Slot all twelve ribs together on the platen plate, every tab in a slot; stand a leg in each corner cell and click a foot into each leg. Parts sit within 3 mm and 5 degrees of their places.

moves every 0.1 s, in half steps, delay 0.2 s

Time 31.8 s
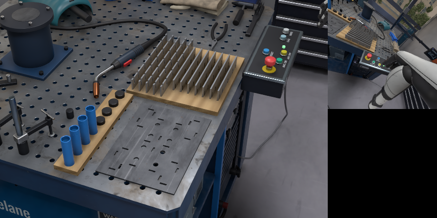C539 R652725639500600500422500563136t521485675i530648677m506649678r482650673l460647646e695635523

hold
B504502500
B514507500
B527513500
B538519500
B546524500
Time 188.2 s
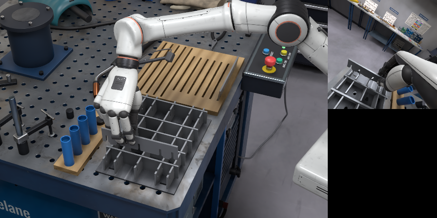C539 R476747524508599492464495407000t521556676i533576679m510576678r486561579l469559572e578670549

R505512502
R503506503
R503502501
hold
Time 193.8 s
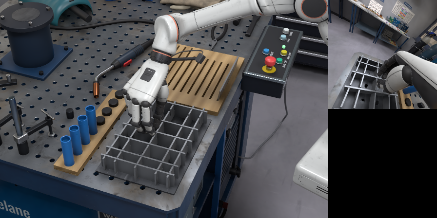C539 R496754552503600491434496425010t522550677i534582678m509582678r486557591l470556582e601651556

R561498579506536498500
R562498581506536498500
R560498582505536496500
R561498579505534496500l501499500
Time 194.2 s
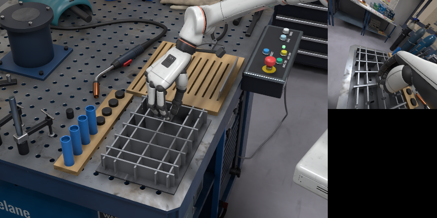C539 R508754570502600493416498446010t522550677i534582678m509582678r486557593l469556584e614643556

R561498579506534498500
R562498581506536498500
R560496582505536496500
R560498582505536496500
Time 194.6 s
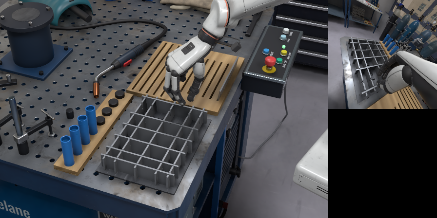C539 R521754588502600494404500471010t522550677i534582678m509582678r486557593l470555584e624640556

R560498582505536496500
R559498580505536496500
R560498582505536496500
R559498580507536497500
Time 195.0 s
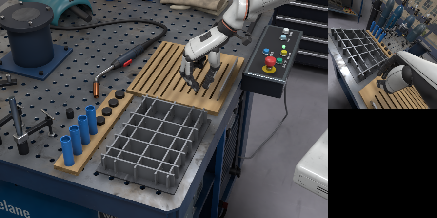C539 R534754605502600495400502498010t522550677i534582678m509582678r486557593l470555584e631638554

R559498580507536497500
R560498582505534496500
R561498584505530496500
R558500581505522496500
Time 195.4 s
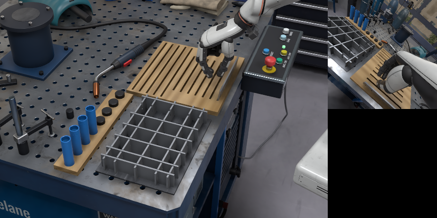C539 R547754623502600497403503526010t522550677i534582678m509582678r486557593l470555584e636637554

R550500573504514499500
R538506554
R524510534
R510514515
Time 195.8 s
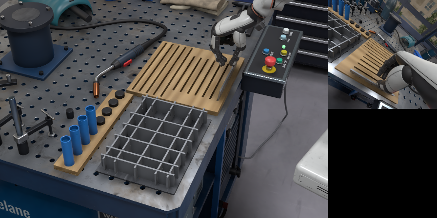C539 R558755639502600498407503537010t522550677i534582678m509582678r486557593l470555584e637637558

R504512505
R502510499
hold
R499502498
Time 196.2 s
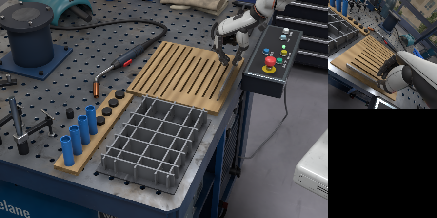C539 R559757641503600499407503537010t522550677i534582678m509582678r486557593l470555584e636638560

hold
hold
R502498499
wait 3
R501500497
hold
hold
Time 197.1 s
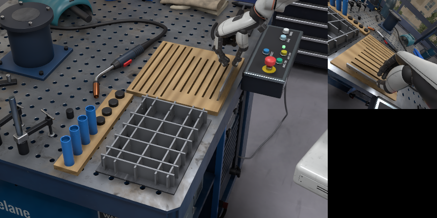C539 R559758641503600499407503537010t522550677i534582678m509582678r486557593l470555584e636638560

hold
R504514499
R504530499
R502536499
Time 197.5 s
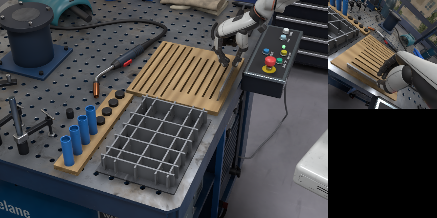C539 R559759641503600499407503537010t522550677i534582678m509582678r486557593l470555584e635638560

R500532500
R500526500
R497516499
R499506498
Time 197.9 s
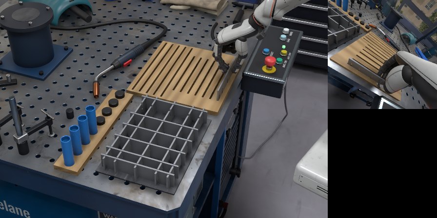C539 R559767641503600499407503537011t521550677i534582678m509582678r486557593l470555584e633640564

hold
hold
Rt500503500i500498500m500497500
Rt500505500i500495500m500495500
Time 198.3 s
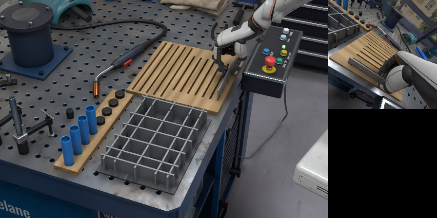C539 R559767641503600499407503537011t521550677i534582678m509582678r486557593l470555584e633640565

Rt500505500m500495500
Rt500505500i500495500m500494500
Rt500500499i500495500m500499500
R500498500t500506498i499498499m499497498
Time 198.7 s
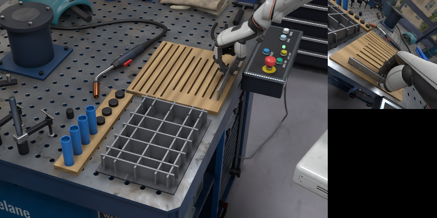C539 R559767641503600499407503537003t522554677i534578678m509578679r486557593l470555584e633640565

R500496500t502518494i498494497m499492496r500500497l500501497
R500488500t503530489i497489495m499487494r500500496l501500496
R502480499t503531487i497486494m499486492r500500496l501501496
R502470499501500504500m498485492r500500496l501501496
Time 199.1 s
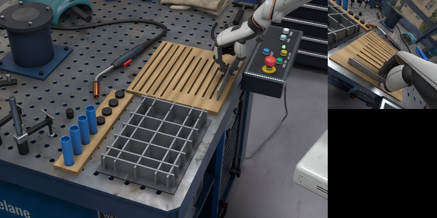C539 R558767641503600499407503537000t522556676i533577678m509577678r486557591l470556582e633640564

R504462499504502509500t503530488i497485494r500500496l501501496
R504460499504502511500r500501496
R504464499504500509500r500501496l500501497
R504474499500500506500r500501496l500501497
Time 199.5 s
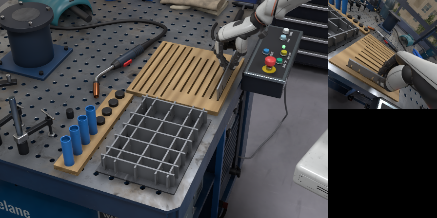C539 R558760641498600502407498537000t521556676i534577678m508576678r486557586l470557577e636638560

R503482497500500504500
Rr499501497l500501497
R500494500
hold
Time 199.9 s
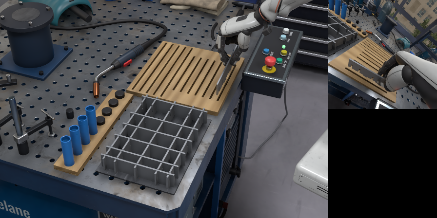C539 R559757641495600503407494537000t521556676i534577678m508576678r486558582l470558574e638637558

R502496499r500502498l500501499
R503494497
R502476499
R499456498
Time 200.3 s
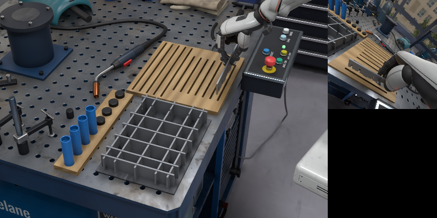C539 R559757641495600503407494537000t521556676i534577678m508576678r486560580l469559572e638637558

R488438485
R474432472498496501500
R455446457498486501500
R445470448497474499500
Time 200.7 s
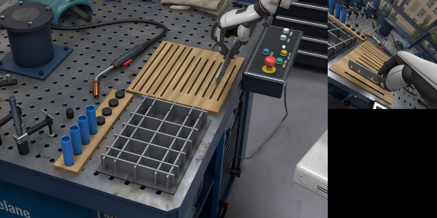C539 R556745638494600502407494536000t521556676i534577678m508576678r486560579l469559572e640636552

R449488453495466498500
R457494461494464500500
R460496464494464500500
R463496465494464500500
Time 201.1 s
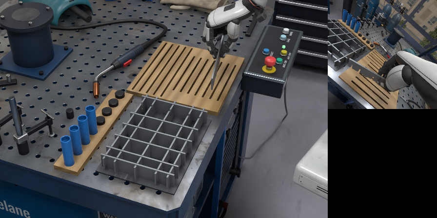C539 R545742628496600499401496514000t521556676i534577678m508576678r486560579l469559572e637637554

R463498465494462500500
R463498465494462502500
R462496463494462502500
R463496465494464500500
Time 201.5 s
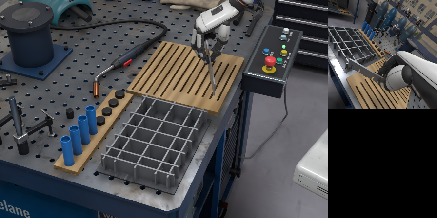C539 R536742620497600496401497486000t521556676i534577678m508576678r486560579l469559572e631639560

R460498464494464500500
R460498464494464500500t503530487i496484493r499501500
R462496463494464500500
R463496465496464500500
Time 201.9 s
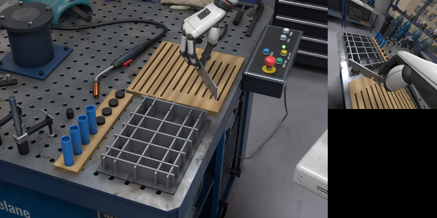C539 R527742612500600493409497459000t521556676i534577678m508576678r486560579l469559572e623643566

R462496463496464500500
R462496463493462498500
R462496463493462498500
R463498465495464498500
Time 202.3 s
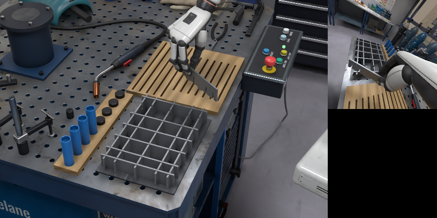C539 R519742604503600491424496435000t521556676i533576678m508576678r485561580l469559572e613649571

R462498463496464500500
R462498463496464500500
R461498462495464498500
R458504459495466498500
